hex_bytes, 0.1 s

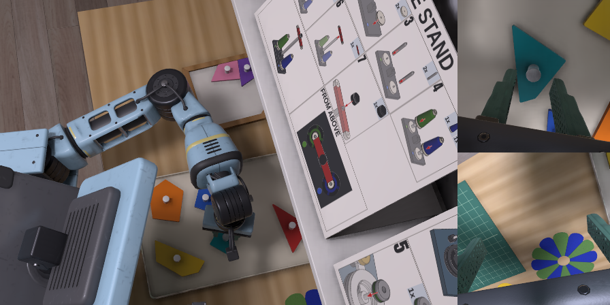R 7 1113 111, 0 100 0, -1 0 100, 110. L 71 1346 398, 0 100 0, -99 0 15, 37. Base. Camera 1399, 5 91 41, 100 -6 0

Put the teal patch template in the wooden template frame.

8008008008008008000008037FF85D800800800A8C800800800
